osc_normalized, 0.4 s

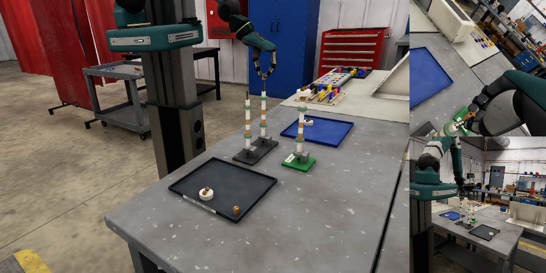R -31 488 281, -3 0 -100, -11 99 0, 6, tips 15 34 125, 21 58 126, 4 53 125. Base. Camera 838 821 473, -75 -52 -42, -54 84 -8

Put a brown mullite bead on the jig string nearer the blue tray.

[0.008, 0.003, -0.040, 0.016, 0.013, -0.011, 1.00, 0.000, 0.000, 0.000, 0.000, 0.000, 0.000, 0.000, 0.000, 0.000, 0.000, 0.000, 0.000]
